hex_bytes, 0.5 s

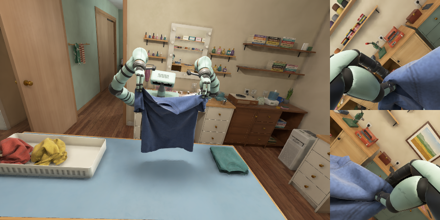R -98 215 687, 3 95 -31, 7 -31 -95, 0, tips 15 39 102, 18 49 106, 4 44 104. L 220 219 708, 3 95 -31, -7 31 95, 0, tips 16 -38 103, 19 -49 105, 3 -40 103. Base. Camera 1514, 5 41 91, 99 -11 0

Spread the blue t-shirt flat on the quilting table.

7EBC819C34BD7FA7F6FFF8008008008008008008008008008133789BCB398117EBFFF80080080080280D7F5800800800800800800
